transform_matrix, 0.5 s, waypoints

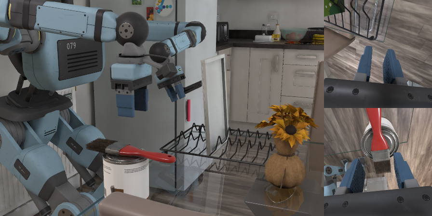R 672 -549 989, 0 0 -100, 1 -100 0, 52. L 537 18 897, 42 0 -91, -91 0 -42, 23. Camera 1113 -1322 1201, -42 88 -23, 90 43 0
right matrix: 1.000 0.012 0.004 0.672 0.012 -1.000 0.002 -0.549 0.004 -0.002 -1.000 0.989; gripper: 0.052
left matrix: -0.004 -0.907 0.422 0.537 -1.000 0.003 -0.002 0.018 0.000 -0.422 -0.907 0.897; gripper: 0.023

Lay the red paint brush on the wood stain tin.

right matrix: 1.000 0.003 0.000 0.660 0.003 -1.000 0.003 -0.549 0.000 -0.003 -1.000 1.000
left matrix: -0.004 -0.907 0.422 0.537 -1.000 0.004 -0.001 0.018 -0.001 -0.422 -0.907 0.897
